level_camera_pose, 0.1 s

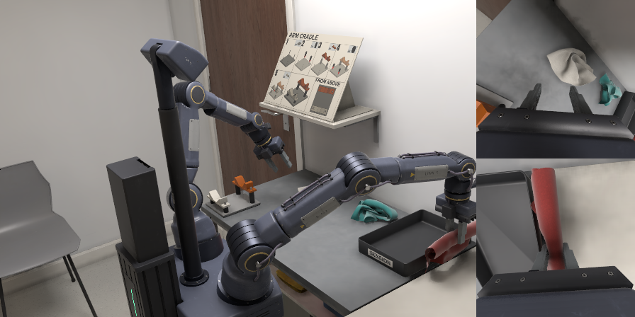R 545 815 1342, 0 100 0, 52 0 -85, 26. L 89 768 1896, 46 88 10, 82 -37 -44, 55. Base. Camera 913, -4 35 93, 99 11 0
R636704585500600500552500415026 L522692724546588510582463456055 B500500500

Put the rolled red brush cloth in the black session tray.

R635706588500600500553500415020 L523694726548587509582459461055
